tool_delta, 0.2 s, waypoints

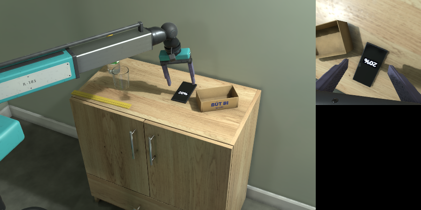R 59 1055 1467, 18 98 4, -97 17 19, 99. Camera 1943, -3 63 78, 100 4 0

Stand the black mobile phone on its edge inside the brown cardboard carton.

R485497509491496516501
